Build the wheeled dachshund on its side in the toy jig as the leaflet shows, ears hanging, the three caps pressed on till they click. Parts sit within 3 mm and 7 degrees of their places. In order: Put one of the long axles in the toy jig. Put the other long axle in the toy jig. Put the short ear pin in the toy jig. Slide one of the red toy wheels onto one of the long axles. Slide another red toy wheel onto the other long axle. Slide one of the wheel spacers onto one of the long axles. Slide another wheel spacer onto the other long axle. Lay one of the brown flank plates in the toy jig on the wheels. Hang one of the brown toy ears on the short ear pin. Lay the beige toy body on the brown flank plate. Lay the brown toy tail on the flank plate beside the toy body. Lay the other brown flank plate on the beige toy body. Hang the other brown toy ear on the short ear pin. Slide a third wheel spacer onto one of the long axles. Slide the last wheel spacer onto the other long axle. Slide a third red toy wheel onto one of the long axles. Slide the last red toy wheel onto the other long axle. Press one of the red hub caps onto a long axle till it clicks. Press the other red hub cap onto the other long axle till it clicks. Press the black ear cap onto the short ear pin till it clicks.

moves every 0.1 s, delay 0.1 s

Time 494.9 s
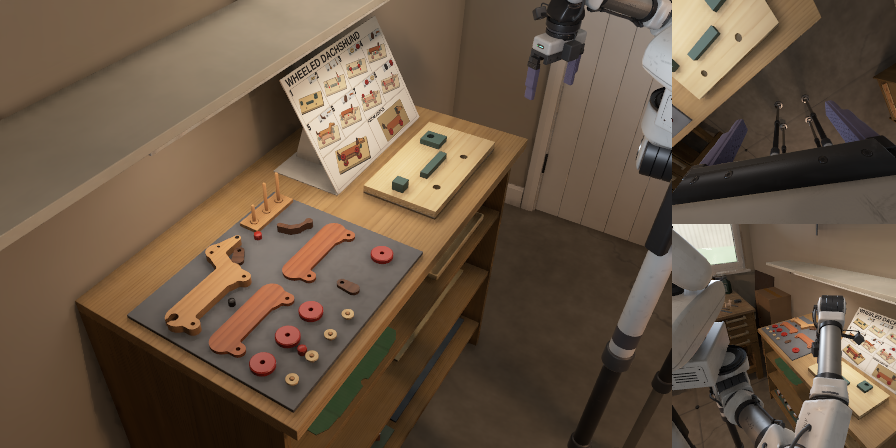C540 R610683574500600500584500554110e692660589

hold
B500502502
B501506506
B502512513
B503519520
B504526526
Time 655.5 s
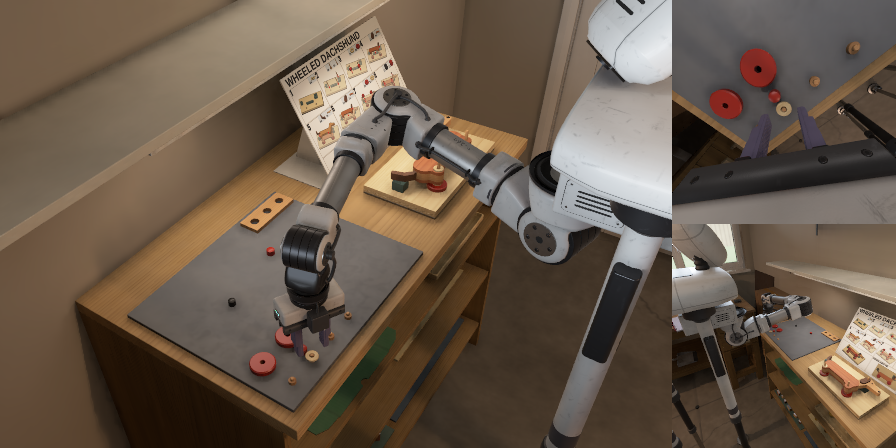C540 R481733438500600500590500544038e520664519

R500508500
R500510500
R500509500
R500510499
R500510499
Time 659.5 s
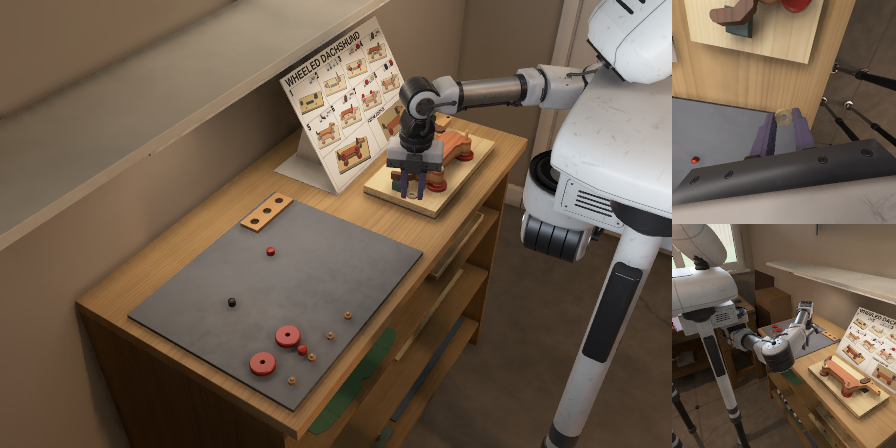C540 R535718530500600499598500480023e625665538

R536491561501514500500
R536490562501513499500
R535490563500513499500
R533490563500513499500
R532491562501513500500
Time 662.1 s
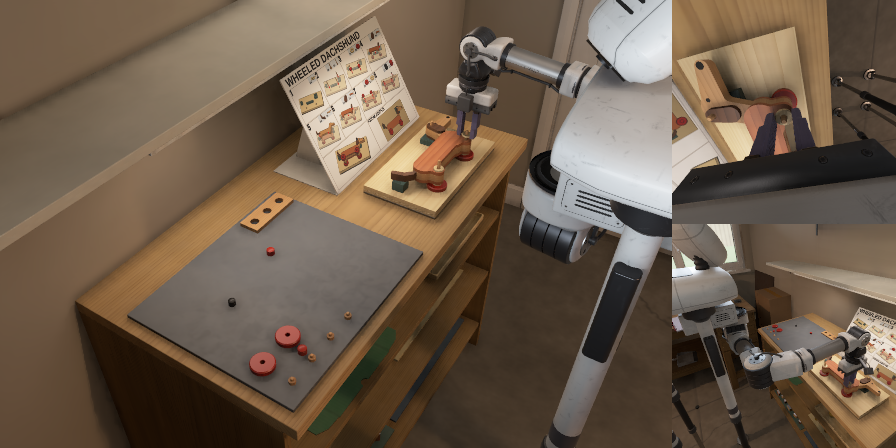C540 R572724592500600500583500445023e638672531

R499506500
R499502500
R500502500
hold
hold
R500500500
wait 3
R500500500500500500514
R500500500500500500511
hold
hold
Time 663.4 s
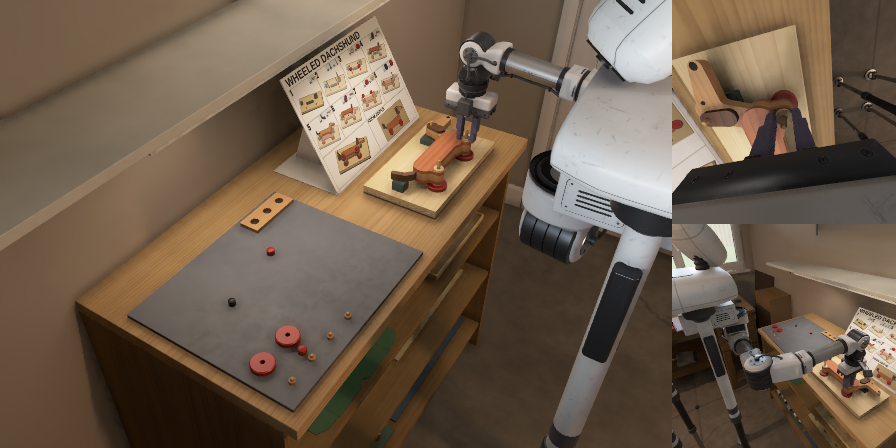C540 R572725592500600500583500445023e638672531

hold
hold
R500498500
R501493500
R500486498
R496477492
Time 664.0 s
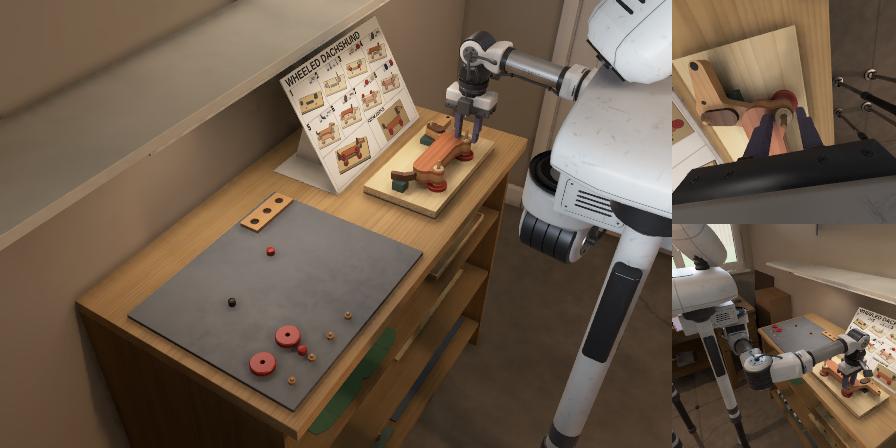C540 R572723592500600500583500445034e638671531

R487475481
R476483465
R467494452500500500528
R461501444
R460503442
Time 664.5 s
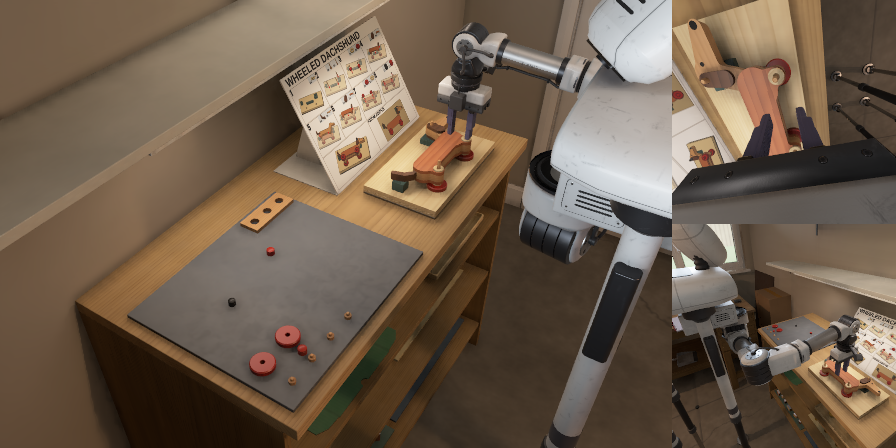C540 R562715576500600501583500445034e638666530

R460504441
R460503442
R459502443
R457502444
R456504443
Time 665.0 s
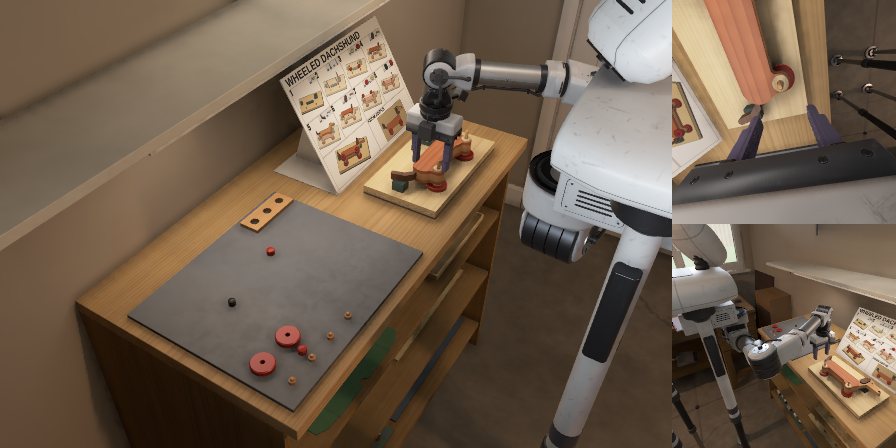C540 R543717550501600501583500445062e632664534

R456505442
R459505442
R460505442
R460505440
R458505439
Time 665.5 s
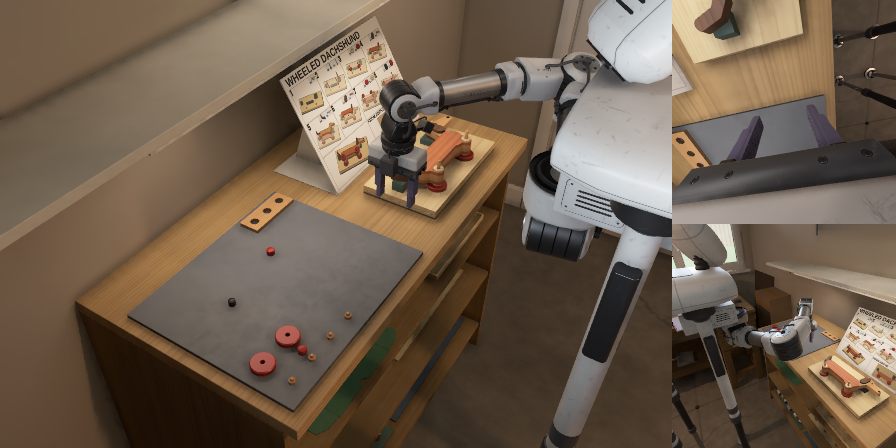C540 R522719522501600501583500445062e609659543

R457504440
R457504442
R459503443
R461504443
R463505443
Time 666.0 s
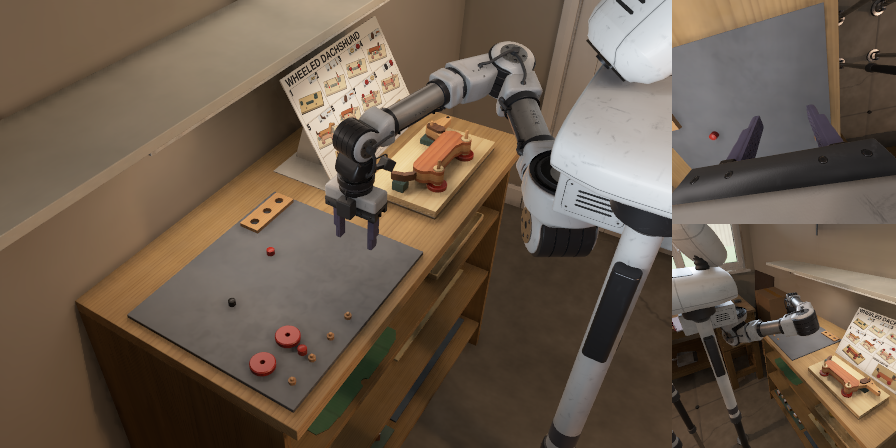C540 R500721492501600501583500445062e573655544

R463506442
R460505442
R458504441
R458505440
R459507441
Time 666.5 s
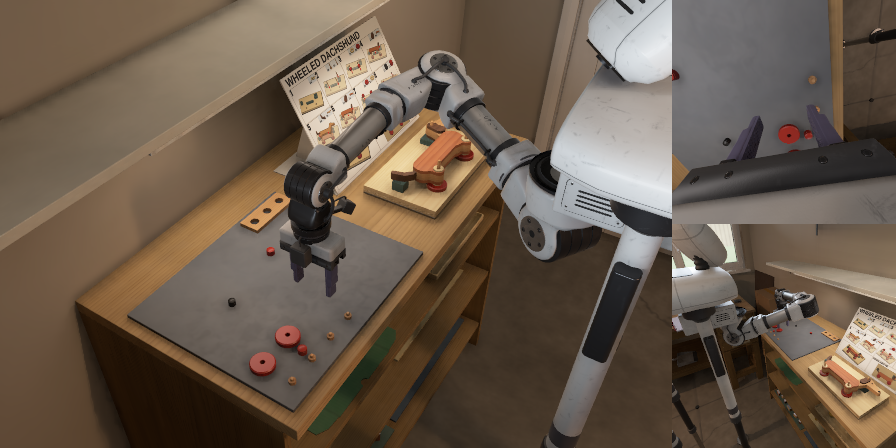C540 R480724463501600500583500445062e538654531

R461508447
R466509455
R474511466
R482514477
R490516489
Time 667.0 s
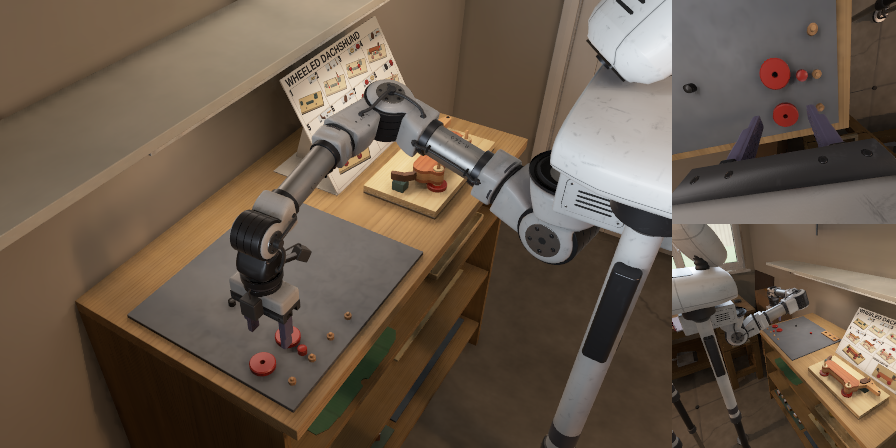C540 R461729436501600500583500445062e513659508

R496516496
R499511500
R500506501
hold
hold
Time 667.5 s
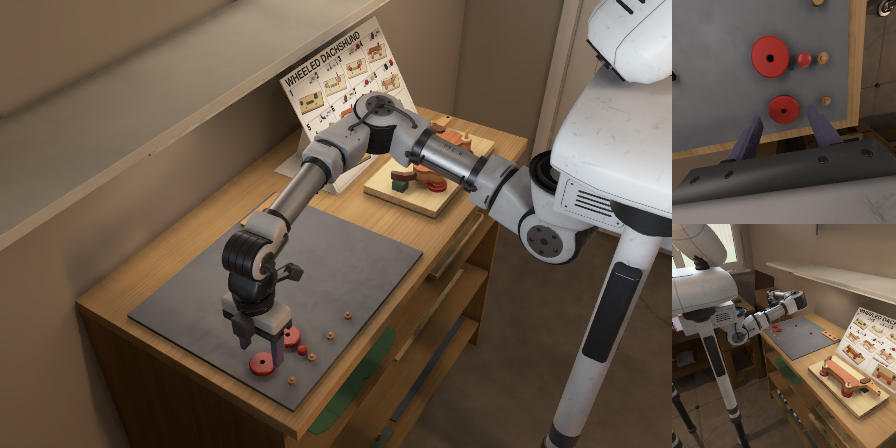C540 R459734435500600500583500445062e512661507

hold
R500503499
R500507498
R500511498
R500511499
R500511500
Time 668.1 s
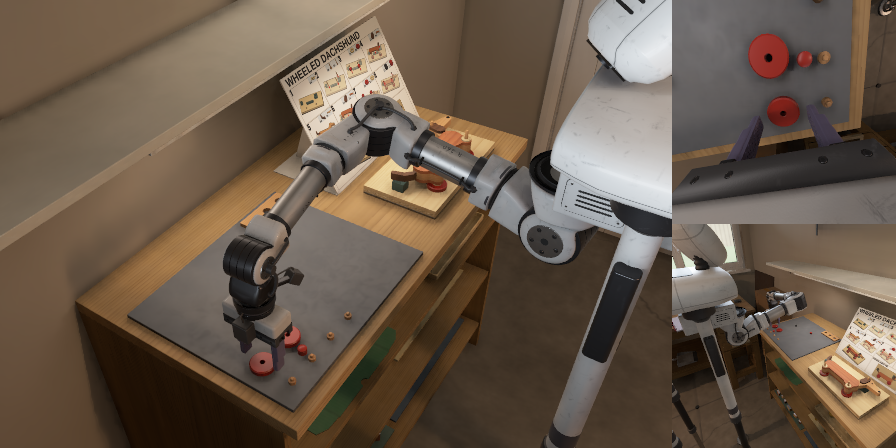C540 R459737434500600500583500445062e511663507

R500510500
R499508500
R499504500
hold
R500500500
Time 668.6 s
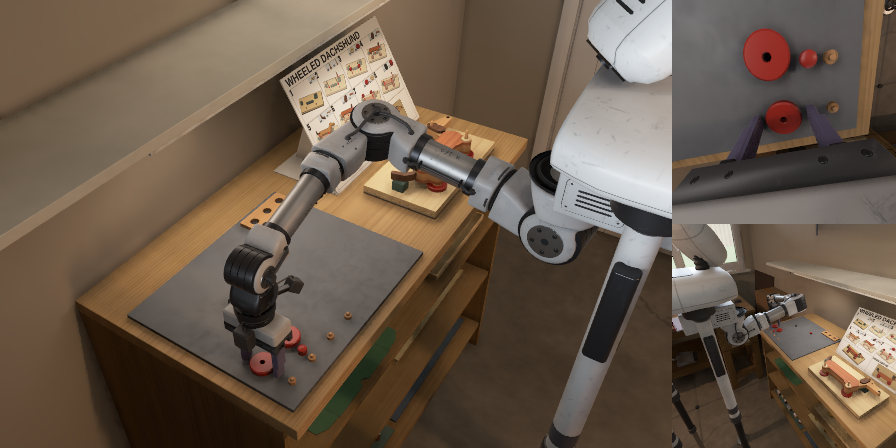C540 R459741434500600500583500445062e510665507

R500500500500500500475
hold
hold
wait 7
R500498500
R500495500
